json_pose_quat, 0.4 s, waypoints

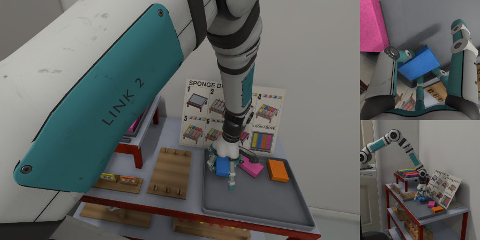R 563 -215 42, 0 0 -100, -13 99 0, 53, tips 0 -33 146, 94 -30 143, 21 28 146, -21 29 146, -96 -32 142. Base. Camera 99 -156 596, 76 20 -62, 29 -96 5
{"arm": {"position": [0.563, -0.215, 0.042], "rotation": [0.001, 0.064, -0.998, -0.001], "gripper": 0.053, "thumb": [0.000, -0.033, 0.146], "index": [0.094, -0.030, 0.143], "middle": [0.021, 0.028, 0.146], "ring": [-0.021, 0.029, 0.146], "little": [-0.096, -0.032, 0.142]}, "base": [0.000, 0.000, 0.000]}

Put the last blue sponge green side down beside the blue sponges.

{"arm": {"position": [0.563, -0.212, 0.082], "rotation": [0.002, 0.064, -0.998, -0.001], "gripper": 0.037, "thumb": [0.000, -0.028, 0.144], "index": [0.092, -0.030, 0.144], "middle": [0.019, 0.025, 0.145], "ring": [-0.019, 0.026, 0.145], "little": [-0.100, -0.033, 0.139]}}
